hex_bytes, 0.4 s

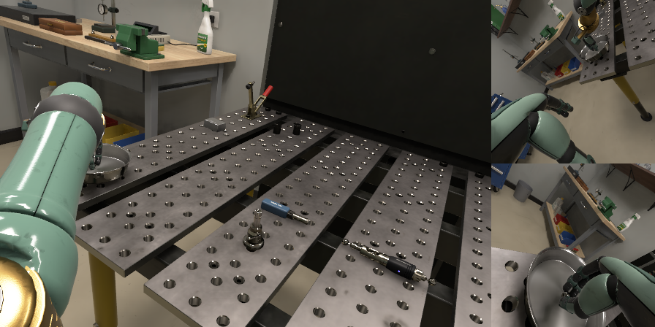R -284 357 648, -1 100 8, -13 -8 99, 6, tips 13 31 104, 20 50 105, 5 48 105. L -425 271 319, 0 100 0, 20 0 -98, 81, tips 13 10 103, 18 -89 104, 3 -89 105. Camera 395, 6 44 90, 99 -13 0

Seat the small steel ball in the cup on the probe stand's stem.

7F9813700800800800FFF8008008008008008008008008007FF8057FE800800800000800800800800800800800800800
